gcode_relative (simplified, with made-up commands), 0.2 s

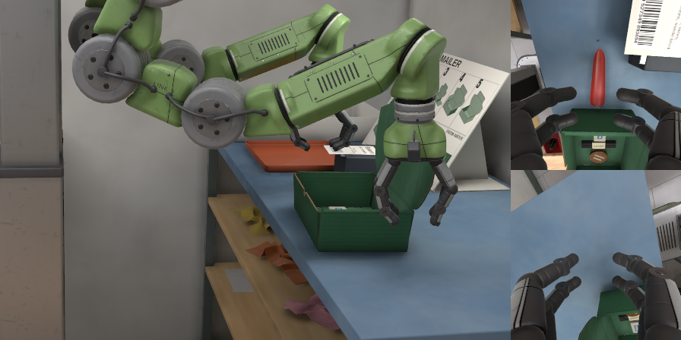R 465 -312 126, 11 0 -99, -92 38 -10, 45, tips 18 -30 147, 18 31 146, -18 31 146, -18 -30 147. L 460 175 101, 0 0 -100, 100 -9 0, 47, tips 18 32 131, 18 -31 131, -18 -31 131, -18 31 130. Base. Camera -69 -1469 531, 22 94 -27, 97 -22 5

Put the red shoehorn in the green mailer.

T1 G91 G1 X0.0 Y0.0 Z0.0 A0.0 B0.0 C0.0 S44.6
T2 G91 G1 X1.4 Y-6.5 Z-34.1 A0.0 B0.0 C-0.3 S46.6
